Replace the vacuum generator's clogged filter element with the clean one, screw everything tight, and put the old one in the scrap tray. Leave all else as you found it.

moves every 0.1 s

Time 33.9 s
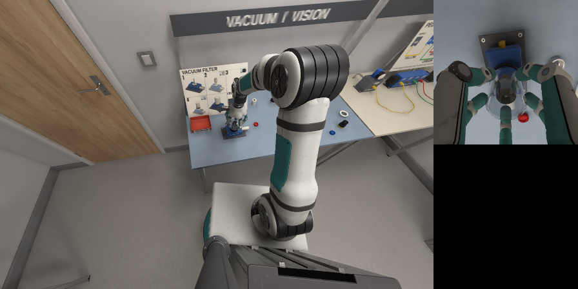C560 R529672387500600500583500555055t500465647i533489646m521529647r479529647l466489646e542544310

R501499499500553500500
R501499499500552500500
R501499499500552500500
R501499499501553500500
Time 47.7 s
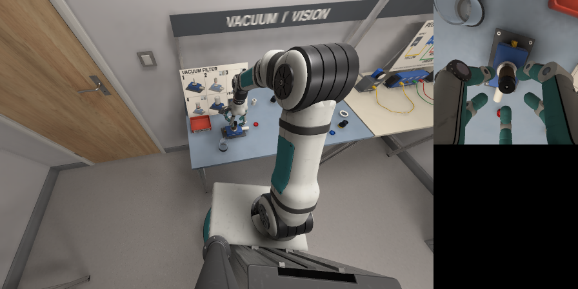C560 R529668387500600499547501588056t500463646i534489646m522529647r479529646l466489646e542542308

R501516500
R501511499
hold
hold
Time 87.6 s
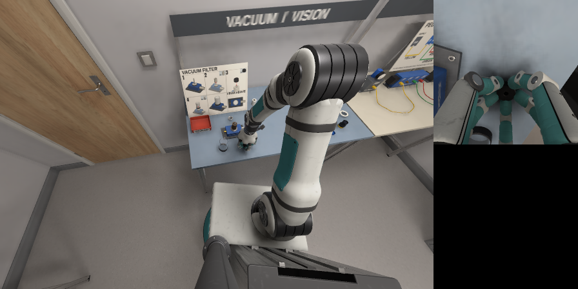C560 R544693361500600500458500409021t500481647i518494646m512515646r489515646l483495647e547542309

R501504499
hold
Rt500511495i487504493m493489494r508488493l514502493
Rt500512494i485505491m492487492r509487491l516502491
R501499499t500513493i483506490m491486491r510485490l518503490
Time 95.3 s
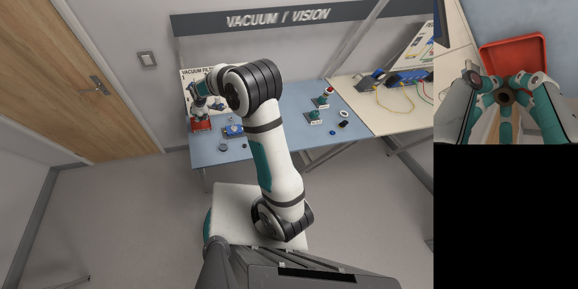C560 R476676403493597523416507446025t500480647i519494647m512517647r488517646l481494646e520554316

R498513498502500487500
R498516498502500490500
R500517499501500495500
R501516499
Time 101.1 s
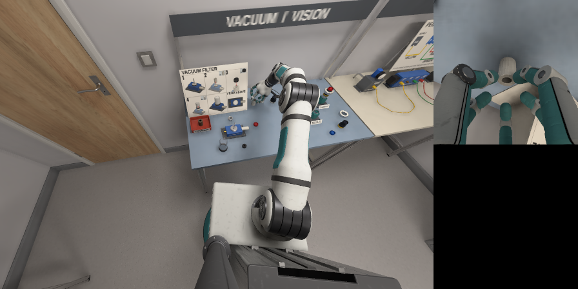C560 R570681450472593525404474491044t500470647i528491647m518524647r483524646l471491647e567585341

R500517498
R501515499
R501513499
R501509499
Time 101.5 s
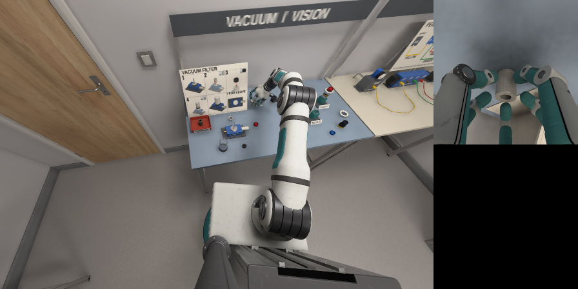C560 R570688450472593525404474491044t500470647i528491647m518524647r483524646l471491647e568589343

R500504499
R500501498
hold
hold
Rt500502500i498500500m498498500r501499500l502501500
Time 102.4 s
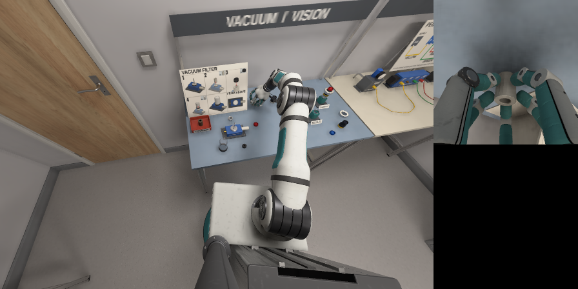C560 R570689450472593525404474491032t500476647i523492647m514519647r486520646l477493647e568589343

Rt500505500i495502500m496495500r502496500l505501500
Rt500505500i495502500m497495500r503496500l505501500
Rt500502499i498501499m499498499r501499499l502500499
Rt500505497i493502496m496494495r504494496l507502496
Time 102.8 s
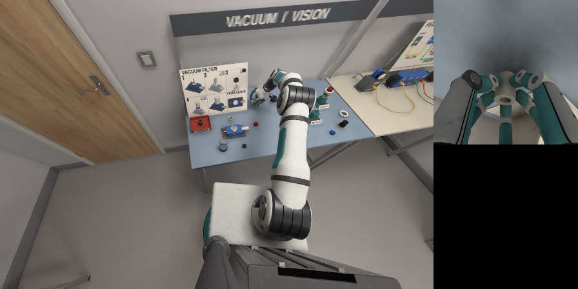C560 R570689450472593525404474491028t500478647i521493647m512517648r486519647l479493647e568589343

Rt500509495i489503493m493489492r507490493l512504493
R500498499t500510495i486504493m491488492r509489493l514505493
R500492499t500510495i487504493r508490494
R500484499r507491495
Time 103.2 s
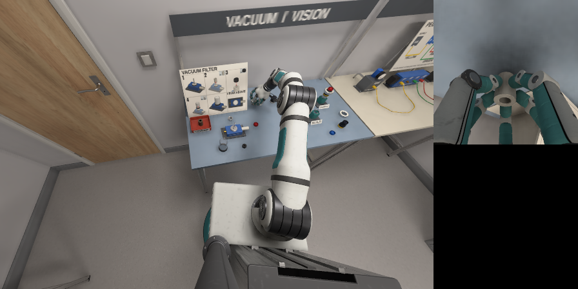C560 R570687450472593525404474491025t500479646i519493646m512516646r487517645l480494646e568589343

R500474496500501501500
R499467492499502501500l513504493
R496466480498506500500
R492468467498509500500
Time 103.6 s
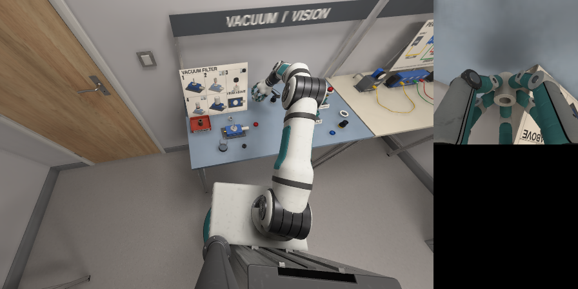C560 R568674444473593525404473498025t500479646i519494646m512516646r487517645l480494646e566578338

R489469461498511500500
R487472460498512500500
R482478460498511500500
R477482460498510499500
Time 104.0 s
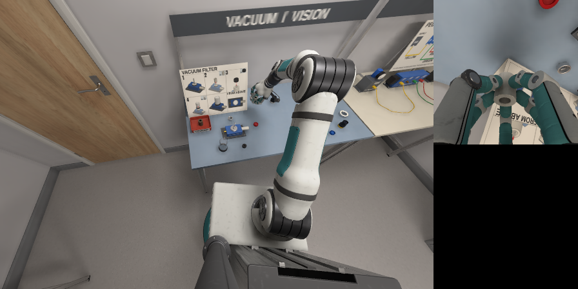C560 R562664428478594527405473515025t500479646i519494646m512516646r487517645l480494646e561556325

R472486461499509498500
R470488462500508497500
R469489462500508497500
R469490462499508497500
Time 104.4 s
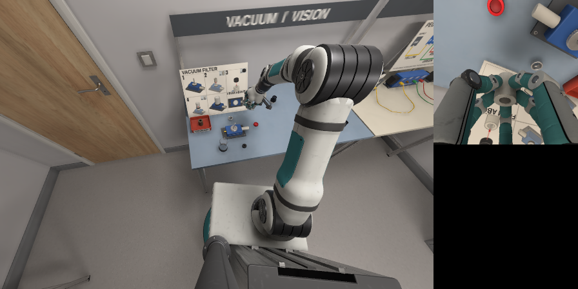C560 R549659411486594530406477527025t500479646i519494646m512516646r487517645l480494646e554543310

R470494462499508498500
R470499463499507498500
R473502465499506498500
R476503469499505499500
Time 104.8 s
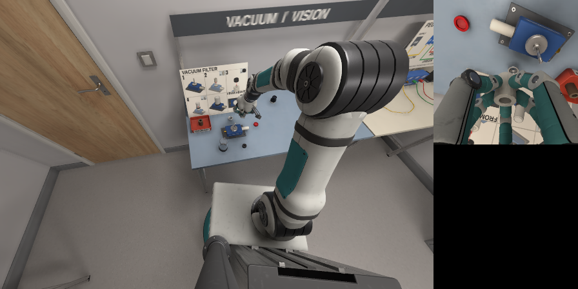C560 R537659397492595530409481537025t500479646i519494646m512516646r487517645l480494646e548536299

R480503474499504499500
R483502478499503499500
R487501482499503499500
R491500486m491490493l513503493
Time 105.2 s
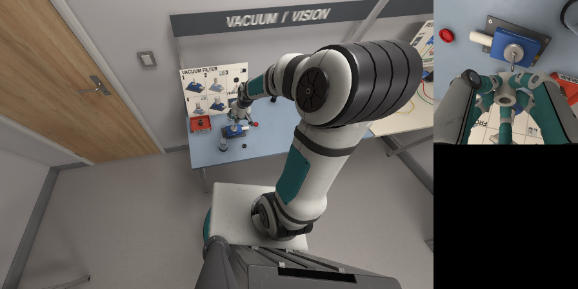C560 R530660388495595530411483541025t500479646i519494646m512516646r487517645l480494646e545534293

R496500493
hold
R501499499
hold
R501500499
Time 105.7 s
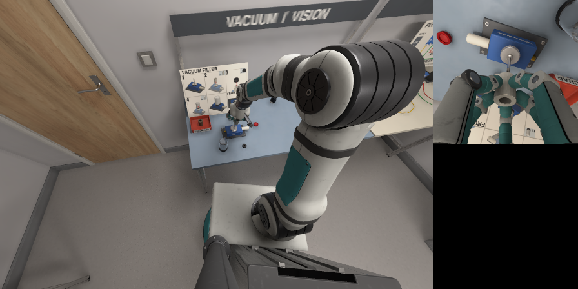C560 R529660387495595529411483541025t500479646i519494646m512516646r487517645l480494646e545534292

R501505499498500501500
R501511499497500502500
R501517499498500502500
R501519499
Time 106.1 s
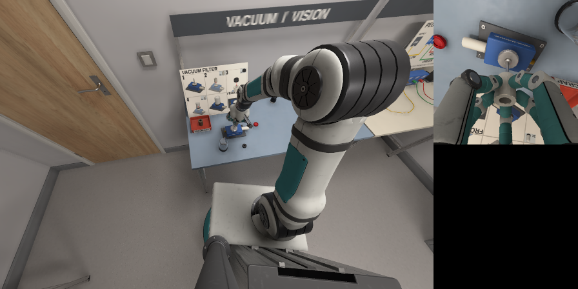C560 R529665387493596527411482542025t500479646i519494646m512516646r487517645l480494646e545536296

R501518499
R501515499t500510495r507492496
R501514498
R501512498
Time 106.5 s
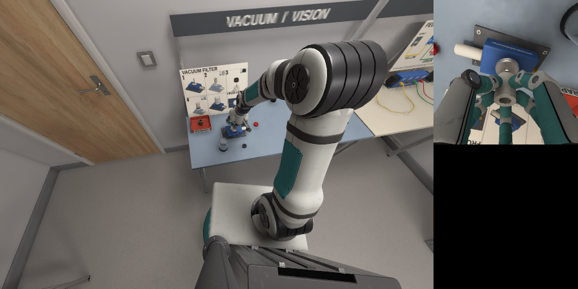C560 R529672387493596527411482542025t500479646i519494646m512516646r487517646l480494646e544538301

R501510499
R501507499
R501505499
R501504499
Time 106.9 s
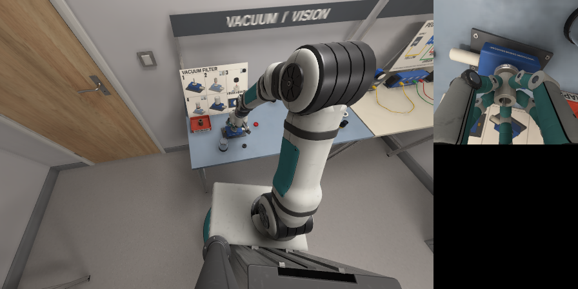C560 R529676387493596527411482542025t500479646i519494646m512516646r487517646l480494646e544539304

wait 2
Rt500508496i490503495m494492495r505494496l510503495
Rt500503499i497501499m498497499r502498499l503501499
Rt500499500i501500500m500501500r500501500l499500500
hold
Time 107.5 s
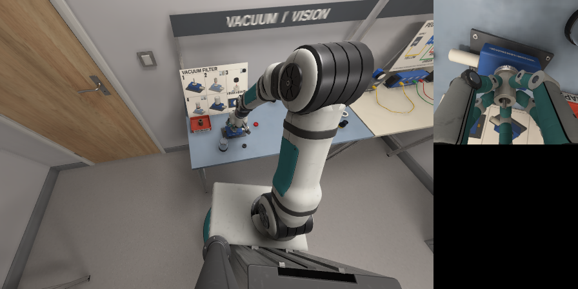C560 R529677387493596527411482542027t500478647i520494646m512517646r487518646l479494646e544539304

Rt500499500m500501500r500501500
Ri501500500m501501500r499501500l499500500
Rt500497500i503499500m502502500r498502500l497499500
Rt500492500i508497500m505506500r496505500l493497500
Rt500491500i508497500m505507500r495506500l493497500
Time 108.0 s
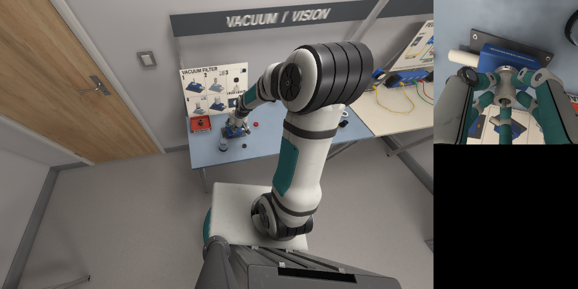C560 R529677387493596527411482542037t500472647i525492646m515521646r484522646l474492646e544540304

Rt500494500r497505500
hold
Rm501501500
R501498499
R501492499
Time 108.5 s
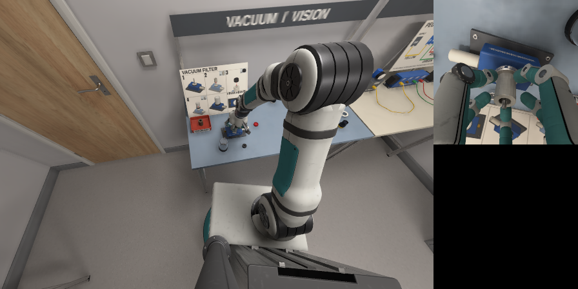C560 R529677387493596527411482542046t500468647i529490646m518525646r482525646l471490646e544539304

R501484499
R501473499
R501467498500499500500
R503473495499494498500
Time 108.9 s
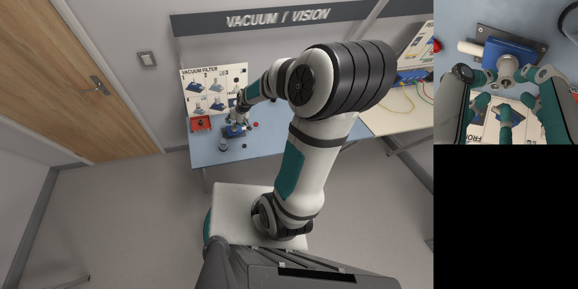C560 R529667387493596527411482541046t500468647i530490646m518525646r482525646l470490646e545536297

R506484491498487497500
R507494489498484496500
R508498489499483496500
R507500488498482495500
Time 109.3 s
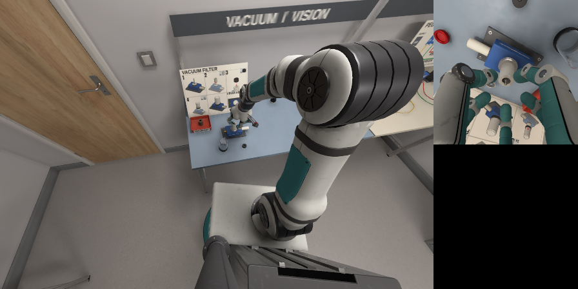C560 R531663383493597523403488521046t500468647i529490646m518525646r482525646l470490646e546534293

R507501488498482495500
R508501488498483495500
R508501488498483496500
R508500488498483496500
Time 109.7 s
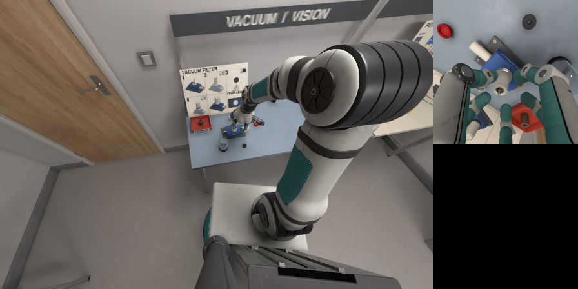C560 R534664378495598518400495495046t500468647i529490646m518525646r482525646l470490646e547534291

R507500488499483496500
R507501488499483495500
R508501488498482495500
R507501488498482495500
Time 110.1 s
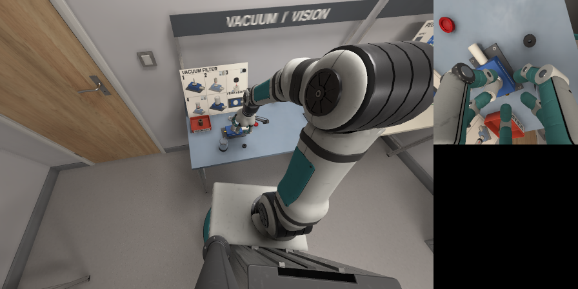C560 R537664373497599515405502469046t500468647i529490646m518525646r482525646l470490646e547533290

R507502489498483496500
R506504490498483497500
R506507491498482498500
R506509492497482498500
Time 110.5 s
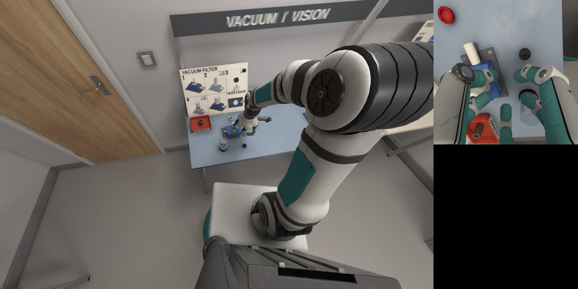C560 R539666369498599511417505445046t500468647i529490646m518525646r482525646l470490646e547533289

R506509492497482499500
R505509492497482499500
R505509492498483499500
R505509492498483498500
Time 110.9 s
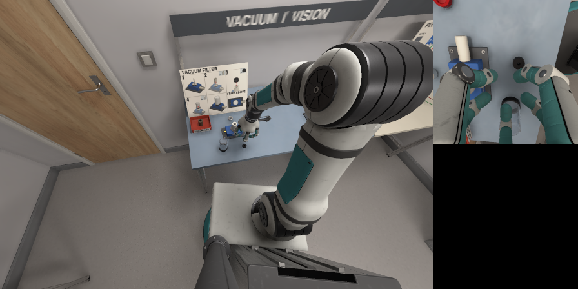C560 R541671366498600507434504425046t500468647i529490646m518525646r482525646l470490646e548534292

R505509492498482498500
R505510492497482499500
R505509493497483499500
R505508493498484499500
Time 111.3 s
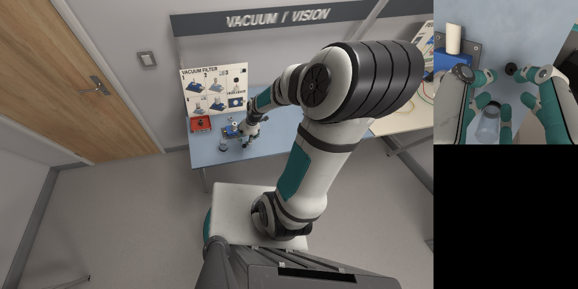C560 R543675363499600502456501410046t500468647i529490646m518525646r482525646l470490646e548535295

R504509494498486499500
R503516495499491499500
R502522497500495499500
R501520498500498500500
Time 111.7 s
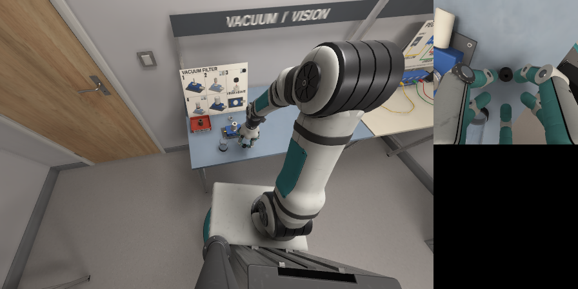C560 R544682361500600500471500404046t500468647i529490646m518525646r482525646l470490646e548537301

R501515499
R501507499
R501502499
R501499499
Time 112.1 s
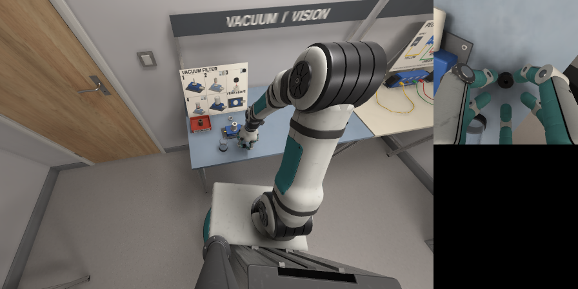C560 R544687361500600500471500404046t500468647i529490646m518525646r482525646l470490646e548539304

hold
R501500499t500502500i499500500m500499500r500499500l501501500
R501504499l501500500
R501508499t500504498i495502498m497496498r503496498l505502498
R501511499t500501500i499500500m499500500r500500501l501500500
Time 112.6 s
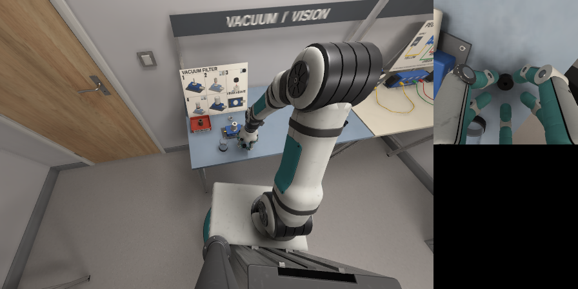C560 R544688361500600500471500404043t500471646i528491646m518524646r482524646l472491646e548540306

R501512499i501500500m500501500
R501511499t500503499i497501499m498497499r502498499l503501499
R501508499t500501500i500500501m501500501r501499500l500500501
R501504499t500501500i499500500m500499500r502498499l501500500
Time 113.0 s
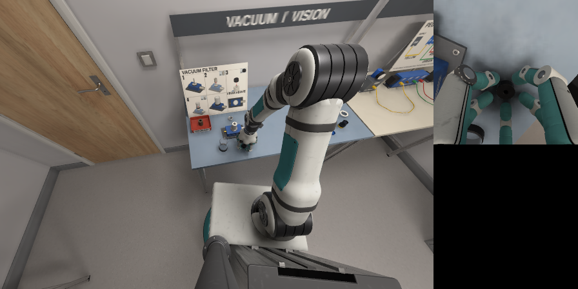C560 R544693361500600500471500404039t500473646i526491646m516522645r484523646l474492646e547543310

R501501499t500504499i495502498m497496498r504495498l505502498
Rt500499500i500501500m500501500r499500500l501500500
Rt500503499i496502499m497496499r502497499l505502499
R501499499t500499501i502499502m501502502r499502502l498499502
Rt500503501i498500501m499498501r501499501l502501501
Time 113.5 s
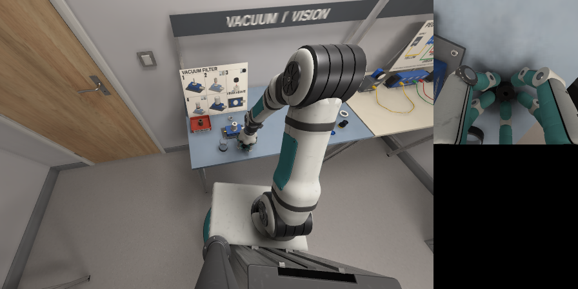C560 R544694361500600500471500404035t500475646i524493645m515521645r485521645l477492646e547543310

Ri498500501m499498501r501498501l503501501
Rt500504500i496501500m498497500r502497500
Rt500505500i496501500m497496500r502496500l505502500
Rt500505500i496501500m497496500r503496500l505502500
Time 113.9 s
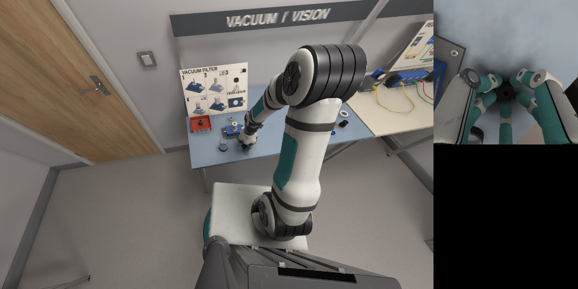C560 R544694361500600500471500404029t500478646i522493646m514519646r486519646l480493647e547543310

Rt500504500i496501500l505502500
Rt500505500i495502500m497496500r503496500l505501500
Rt500501499i499501499m499499499r501499499l502500499
Rt500505497i493503496m495493496r505494496l508502496
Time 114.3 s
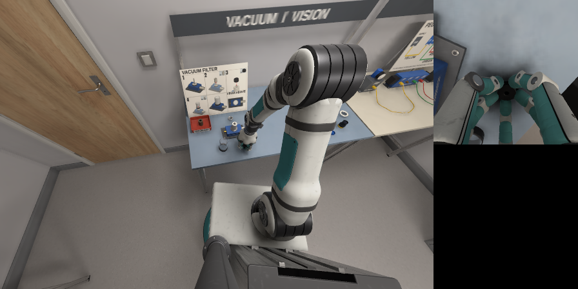C560 R544694361500600500471500404024t500481647i519494647m512517647r488516647l482494647e547543310

Rt500510494i486504492m491487491r509488492l515505491
Rt500513493i482505490m488484489r511485490l518506489
R501498499
R501492499i483505490r510487491
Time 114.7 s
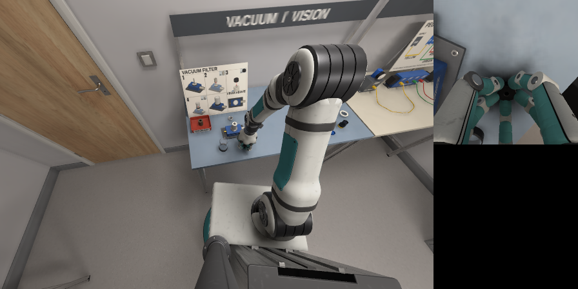C560 R544693361500600500471500404021t500482646i518494646m512516646r489515646l484495646e547543310

R501485499
R501476499
R500468500
R497462506500498500500
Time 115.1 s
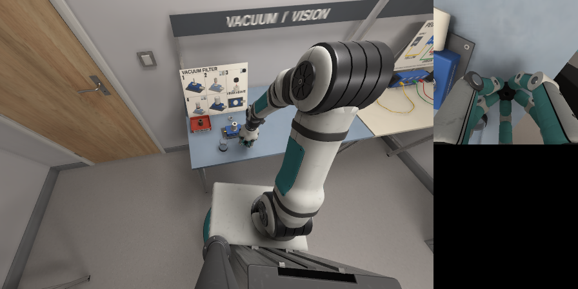C560 R544682361500600500471500404021t500482646i518494646m512516646r489515646l484495646e548538302

R493459512500496500500
R490460518500494500500
R487464521499493500500
R486472524499493500500
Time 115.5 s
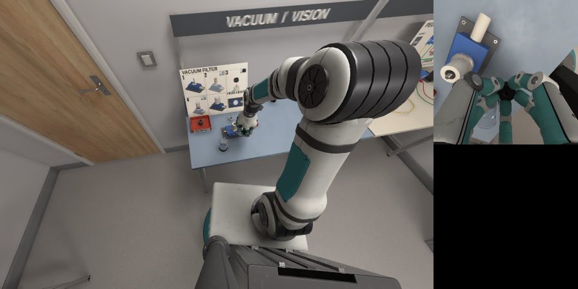C560 R539666370500600500480500402021t500482646i518494646m512516646r489515646l484495646e547535295

R485481527500493500500
R485490526500493500500
R485497524500494501500
R487500522500495501500
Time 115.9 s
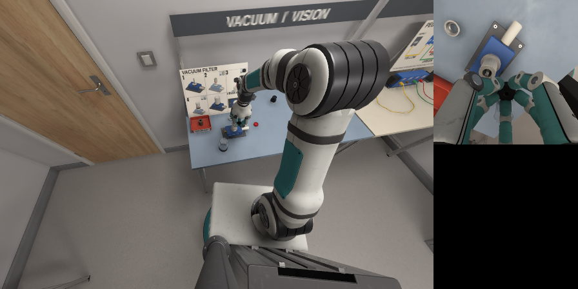C560 R532663381500600500489500401021t500482646i518494646m512516646r489515646l484495646e545537300

R489501519500496500500
R492503514501497500500
R495507509501498500500
R498508504
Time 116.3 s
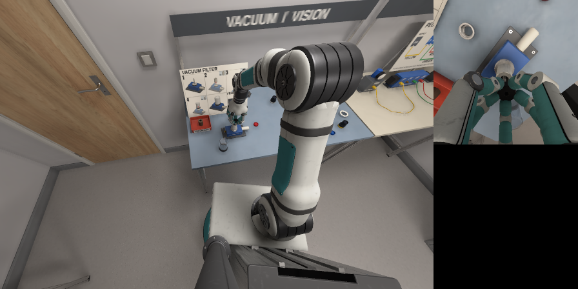C560 R529665387501600500494500400021t500482646i518494646m512516646r489515646l484495646e543541306

R500507501
hold
hold
Ri483504490m488486490r511488491
hold
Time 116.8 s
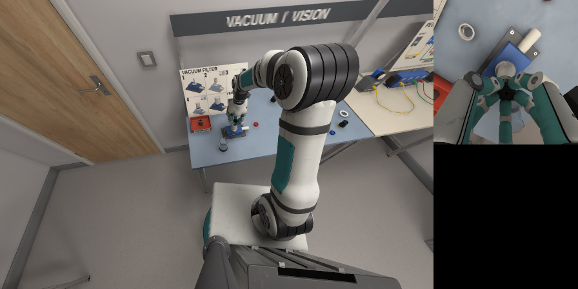C560 R529667387501600500494500400021t500482646i518494646m512516646r489515646l484495646e542542307

R501500499
R500502499
R500503500
R500503500
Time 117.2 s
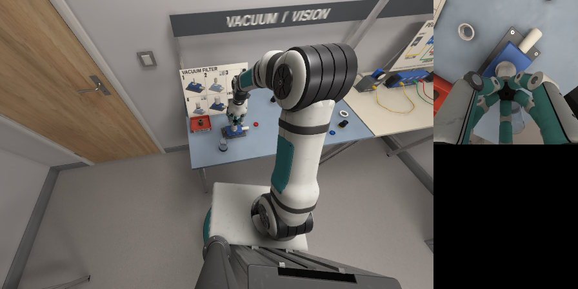C560 R528668388501600500494500400021t500482646i518494646m512516646r489515646l484495646e542542308

R501504499
R501504498
R501503499
R501502499
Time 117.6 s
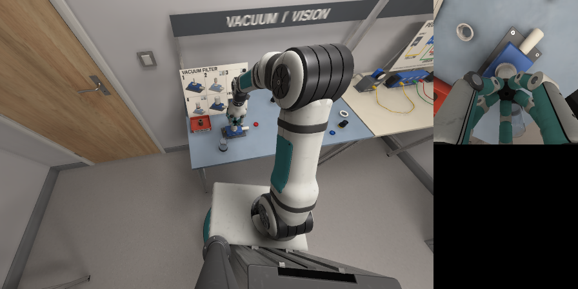C560 R528670387501600500494500400021t500482646i518494646m512516646r489515646l484495646e542543309

R501501499
R501500499
hold
hold
R501500499500504501500
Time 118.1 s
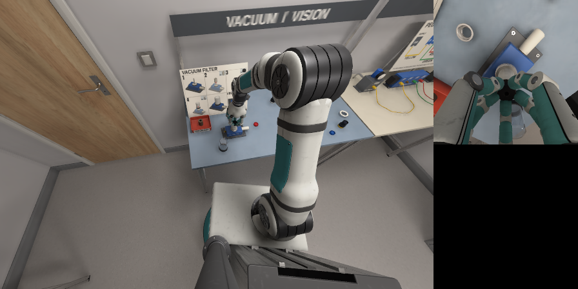C560 R528670388500600500494500400021t500482646i518494646m512516646r489515646l484495646e542543309

R501500499500511501500
R501500499500520500500
R501500499500529500500
R501500499500540500500
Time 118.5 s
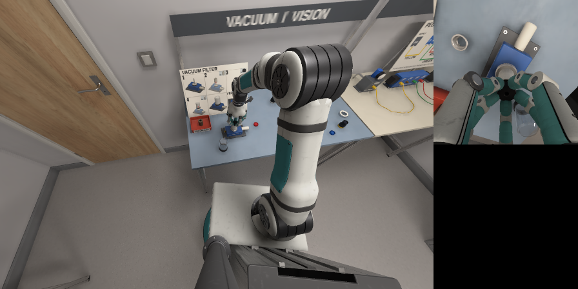C560 R529670388500600500466500406021t500482646i518494646m512515646r489515646l484495646e542543310

R501500499500549500500
R501500499500552500500
R501500499500553500500
R501500498500553500500m487487490l517505490
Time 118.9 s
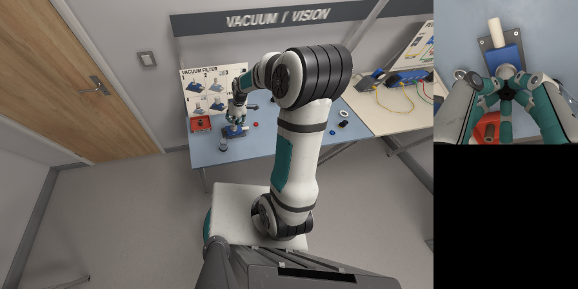C560 R529670388500600500411500454021t500482646i518494646m512515646r489515646l484495646e542543310

R501500498500553500500
R501500498500553500500
R501500498500552500500
R501500498500552500500
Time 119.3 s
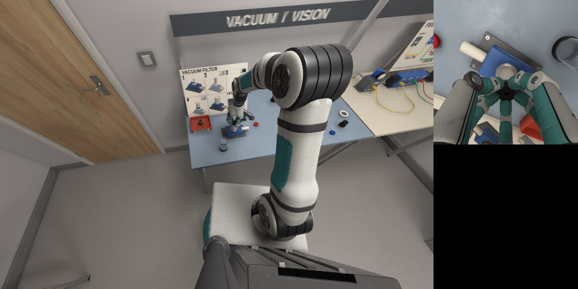C560 R529670388500600500405500530021t500482646i518494646m512516646r489515646l484495646e542543309

R501500498500553500500
R501500498500553500500
R501500498500552500500
R501500498500552500500
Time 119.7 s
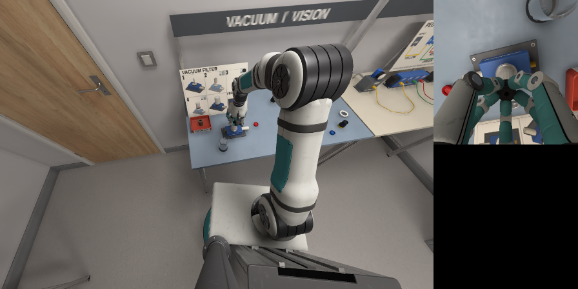C560 R529670387500600500454500589021t500482646i518494646m512516646r489515646l484495646e542543309

R501500498500553500500
R500500498500553500500
R500500498500552500500
R500500498500552500500
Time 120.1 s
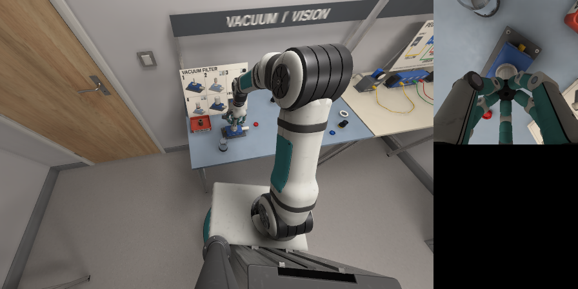C560 R529670387500600499530500595021t500482646i518494646m512516646r489515646l484495646e542543309

R500500498501553500500
R500500498501553500500
R500500498500552500500
R500500499500552501500
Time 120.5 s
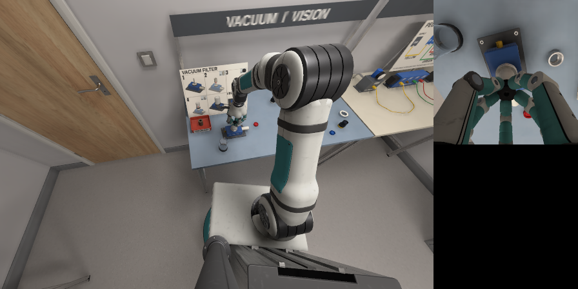C560 R529670387500600500589500546021t500483646i518494646m512516646r489515646l484495646e542543309

R500500499500552501500
R500500499500552500500
R500500499500553500500
R500500499500553500500
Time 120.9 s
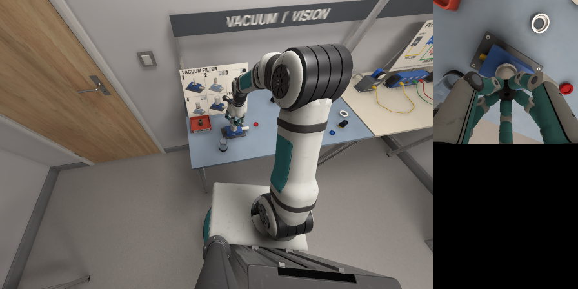C560 R528670387500600500595500470021t500483646i518494646m512516646r489515646l484495646e542543309

R501500499500552500500
R501500499500552500500
R501500499500549500500
R500500499500531500500t501511494m487487490r509487492l517504490
